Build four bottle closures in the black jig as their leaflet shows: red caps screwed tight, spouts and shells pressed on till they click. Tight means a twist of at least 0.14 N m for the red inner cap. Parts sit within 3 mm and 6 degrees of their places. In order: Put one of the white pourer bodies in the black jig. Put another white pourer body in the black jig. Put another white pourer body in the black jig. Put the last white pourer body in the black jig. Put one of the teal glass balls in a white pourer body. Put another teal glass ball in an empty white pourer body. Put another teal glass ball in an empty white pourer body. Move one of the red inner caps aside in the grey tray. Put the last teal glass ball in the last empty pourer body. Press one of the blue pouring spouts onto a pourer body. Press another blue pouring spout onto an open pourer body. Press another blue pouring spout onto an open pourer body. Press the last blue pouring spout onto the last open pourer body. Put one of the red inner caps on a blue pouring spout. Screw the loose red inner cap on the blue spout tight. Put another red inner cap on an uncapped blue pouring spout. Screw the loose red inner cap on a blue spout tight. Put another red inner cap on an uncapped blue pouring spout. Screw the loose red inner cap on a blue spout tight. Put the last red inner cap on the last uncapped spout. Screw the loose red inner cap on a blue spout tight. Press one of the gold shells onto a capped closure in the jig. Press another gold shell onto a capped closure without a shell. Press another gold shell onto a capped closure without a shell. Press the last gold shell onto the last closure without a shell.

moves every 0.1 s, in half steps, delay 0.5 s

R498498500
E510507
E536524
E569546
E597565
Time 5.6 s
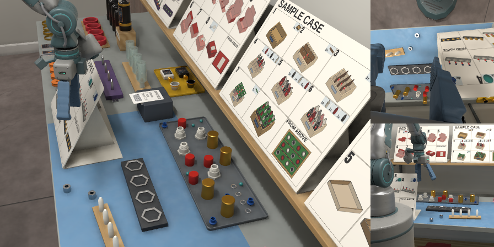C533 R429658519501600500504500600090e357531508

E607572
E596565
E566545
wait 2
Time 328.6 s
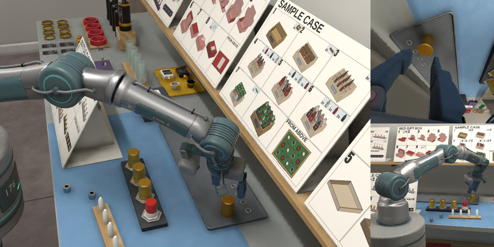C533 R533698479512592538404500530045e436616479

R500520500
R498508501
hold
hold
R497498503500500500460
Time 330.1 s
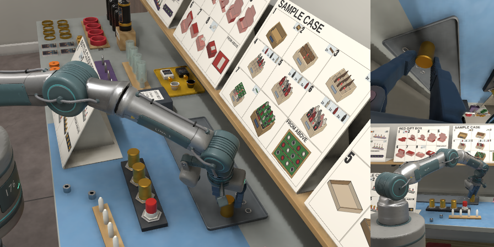C533 R534707478512592537404500530036e438622479

R482470502500508500500
R463454497499516498500
R441450495500526500500
R420448492498536501500
R405454492498542501500
R396456492499544503500
R395458492499546503500
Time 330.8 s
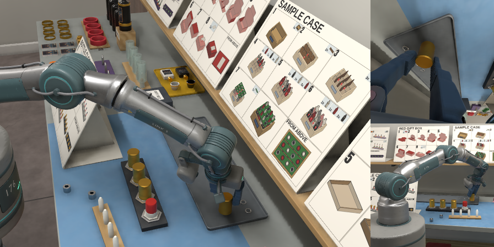C533 R532704478513592537406500533036e437617479

R400460491500544503500
R404464493500542503500
R413472494500538503500
R428484494500532503500
R450502495501522503500
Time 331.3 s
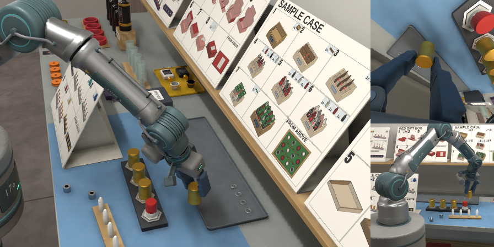C533 R510692476526592529424501564036e419583481

R471516499499512502500
R487520499500506500500
R495514502500502500500
R497506501
hold
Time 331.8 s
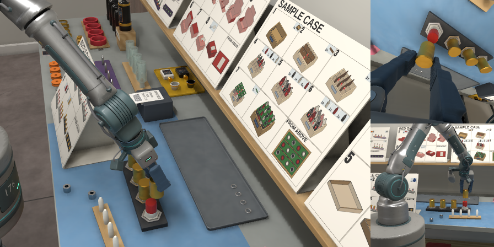C533 R488685474534592519450500587036e400563485

hold
hold
hold
hold
hold
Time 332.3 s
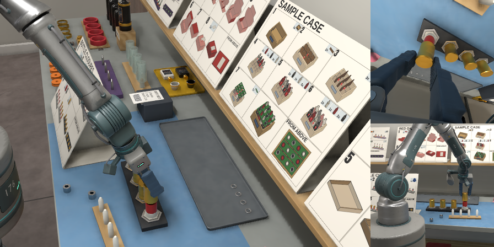C533 R486690473534592518454500589036e400563485

hold
R499500502
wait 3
R497504501
R499512502
R499520502
R499524502
R497532501
R497540501
R497536501
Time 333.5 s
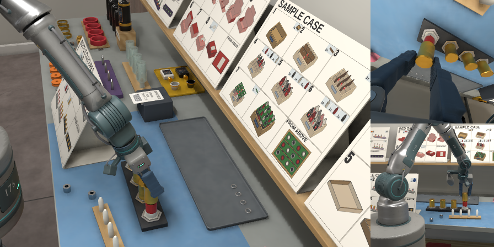C533 R486690473534592518454500589036e400563485

R497528501
R497520501
R497514501
R499508502
hold
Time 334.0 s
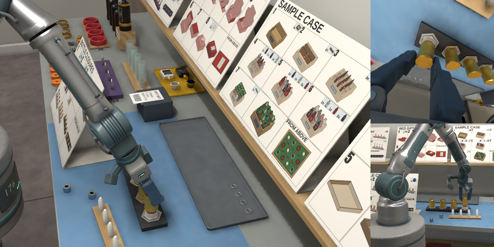C533 R486698473534592518454500589036e405567483

hold
R498502504
R498498504500500500514
R496498503500500500509
hold
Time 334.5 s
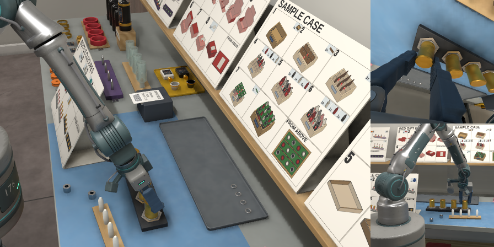C533 R486703473535592518454501589036e407570482

hold
R499496502
hold
hold
hold
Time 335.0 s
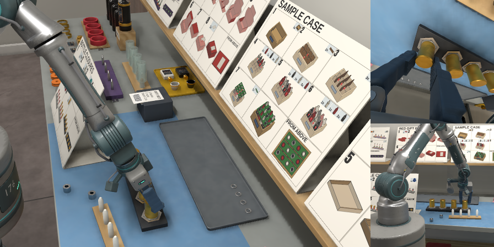C533 R486703473535592517454501589039e407570482

R496486503
R495474504
R496456507
R497444510
R494436515
R493436517
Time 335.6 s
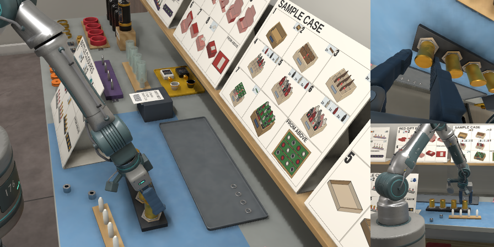C533 R486703473535592517454500589045e407570482

R495444518
R495454518
R495466513
R495476509
R497486505
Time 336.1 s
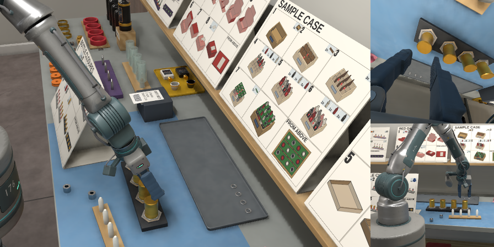C533 R485690475535592517454501589045e401564485

hold
hold
hold
hold
hold
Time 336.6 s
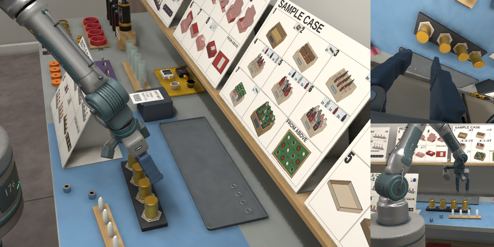C533 R484681479535592517454501589045e394559489

hold
hold
hold
hold
hold
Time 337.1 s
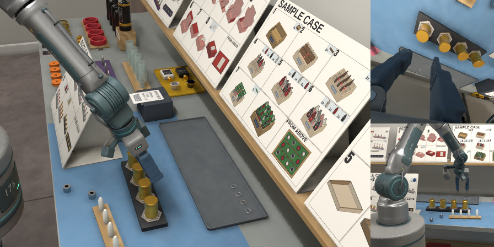C533 R484681479535592518454500589045e394558489

hold
hold
hold
hold
hold
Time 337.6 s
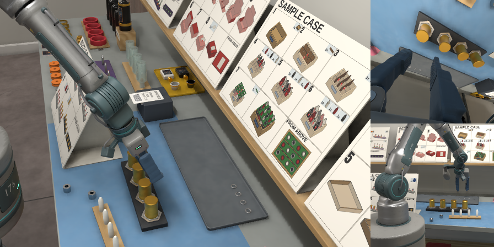C533 R484681479535592518454500589045e394558489

done
